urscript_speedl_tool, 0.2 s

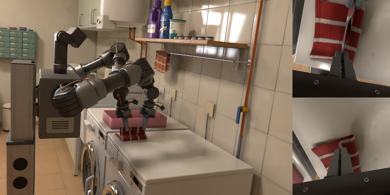R 24 465 1574, -14 99 -7, 44 0 -90, 3. L -71 465 1527, 20 98 10, 44 0 -90, 4. Base. Camera 1375, 2 18 98, 100 -8 0

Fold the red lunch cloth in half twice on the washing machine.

speedl(in_tool([-0.004, -0.060, 0.025, -0.09, 0.02, 0.01]), a=5) # right
rq_move(242) # right
speedl(in_tool([-0.010, -0.059, 0.021, -0.08, 0.00, -0.02]), a=5) # left
rq_move(240) # left
set_base([0.000, 0.000, 0.00])
